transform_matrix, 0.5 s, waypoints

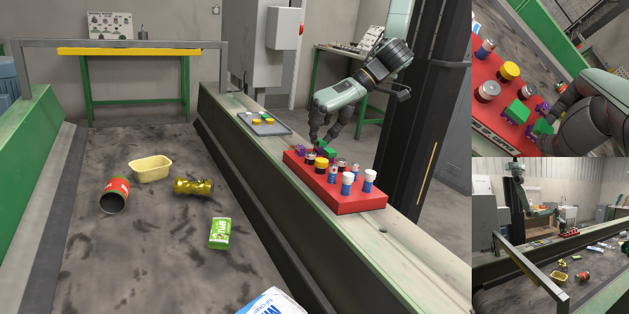R 517 320 273, 11 -22 -97, 99 0 11, 8, tips 20 37 148, 21 73 150, 8 54 76, -13 52 67. Base. Camera 997 1055 590, -29 -86 -41, -95 30 5
matrix: 0.029 0.994 0.108 0.517 0.977 -0.005 -0.215 0.320 -0.213 0.112 -0.971 0.273; gripper: 0.008; thumb: 0.020 0.037 0.148; index: 0.021 0.073 0.150; middle: 0.008 0.054 0.076; ring: -0.013 0.052 0.067
base: 0.000 0.000 0.000

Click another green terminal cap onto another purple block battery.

matrix: 0.013 0.999 0.047 0.520 0.963 0.000 -0.269 0.322 -0.269 0.049 -0.962 0.269; gripper: 0.000; thumb: 0.022 0.052 0.144; index: 0.023 0.059 0.145
